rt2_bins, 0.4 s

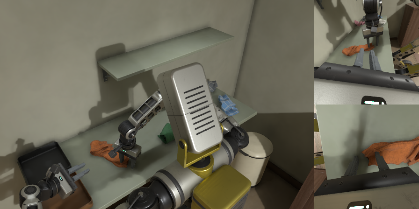R 364 77 15, 8 4 -100, 92 38 9, 48. L 353 275 141, 20 -94 -28, -91 -8 -41, 17. Base. Camera -303 468 917, 61 -52 -60, -65 -76 0

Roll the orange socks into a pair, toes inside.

0 130 129 128 128 128 128 173 128 128 128 128 128 128 214 128 128 128
